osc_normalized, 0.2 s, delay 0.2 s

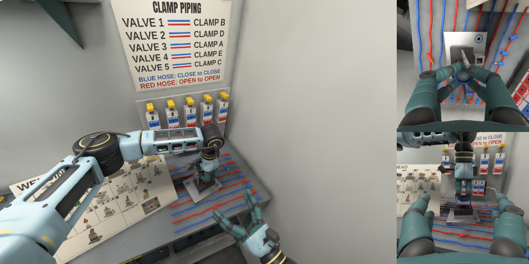R 357 -65 1011, 77 64 7, 64 -77 0, 112, tips 19 -66 131, 19 66 131, -19 66 131, -19 -66 131. L 486 40 969, 6 7 -100, 76 64 9, 0, tips 20 2 127, 19 -7 127, -19 -13 129, -19 17 130. Base. Camera 138 13 1474, 77 12 -62, 16 -99 0

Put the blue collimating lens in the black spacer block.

[0.000, 0.000, 0.000, 0.000, 0.000, 0.000, -1.00, 0.000, 0.000, 0.000, 0.000, 0.000, 0.000, 0.000, 0.000, 0.000, 0.000, 0.000, 0.000, -0.001, 0.004, -0.030, 0.000, 0.000, 0.000, 1.00, 0.000, 0.000, 0.000, 0.000, 0.000, 0.000, 0.000, 0.000, 0.000, 0.000, 0.000, 0.000, 0.000, 0.000, 0.000]
